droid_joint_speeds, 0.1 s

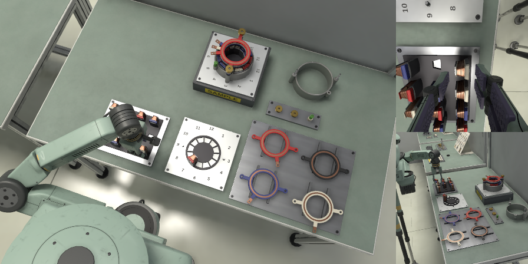R joints -98 106 58 137 55 98 44, 475 105 102, 0 0 -100, -100 0 0, 42. Torso joints 588. Base. Camera 243 -183 1193, 30 10 -95, 32 -95 0

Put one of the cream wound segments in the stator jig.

[0.00, -0.09, 0.18, 0.14, 0.18, -0.11, -0.04, 0.65, 0.001, 0.000, 0.000, 0.00]
